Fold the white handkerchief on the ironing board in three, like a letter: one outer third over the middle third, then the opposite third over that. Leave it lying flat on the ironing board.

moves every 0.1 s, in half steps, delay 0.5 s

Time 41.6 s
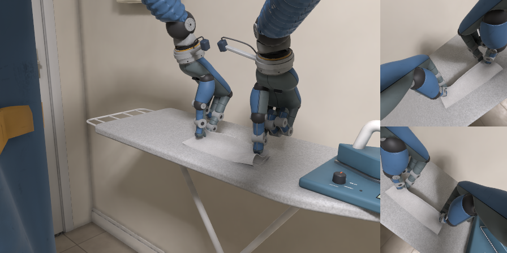C516 R550578478480596480555527579000t524563699i530586701m511572602r481569590e539468360 L514579512481596480424473440000t520437699i530415701m511428601r482431590e433435456

R517476515514500488500 L519478516512500489500m500500504
R520466515514500488500r500500501 L520468518514500488500m499500504
R515444507512500489500 L514442512512500489500i500499500
R508416494512500489500i499500500 L498416504512500489500m500499501
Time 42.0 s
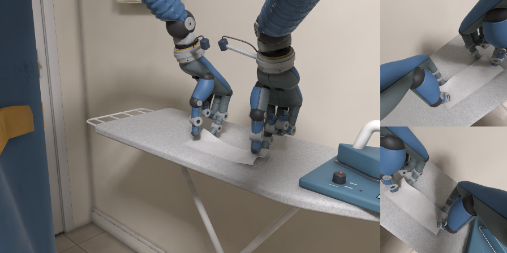C516 R551577479482597481556526579030t526535698i527612701m511570617r482564604e539467360 L515577514483597481424475440030t526465698i527386701m511431615r482436603e432435456

R498398472510500490500 L477398492510500490500
R488396452510498490500 L455396480509500491500
R480406433509500491500e526398457 L439408472508500494500
R475420422507500493500e520400455 L427420468508500494500
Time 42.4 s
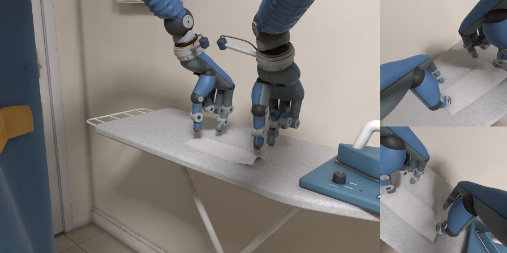C516 R555571483490599489558515580037t527532698i527618700m510570620r482565606e540462358 L519572518490599489423485438036t526468698i527382700m510431619r482435607e432431455

R472430415505500494500 L422432464508502494500
R472442415504500495500 L419444464505502494500
R480460436500500497500 L442462472
R489480464 L470482485498500501500
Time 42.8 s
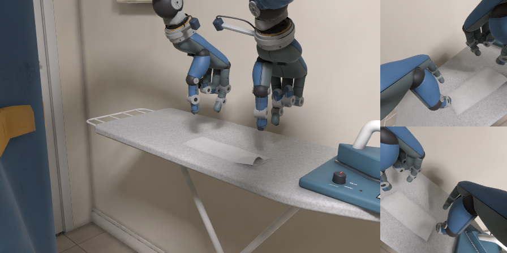C516 R554556477496600496558506581037t527531698i527618700m510570620r482565606e547441351 L513557516496600495422494437036t526468698i527382700m511430619r482435607e424413450

L494496495
hold
hold
R477528494493500505500
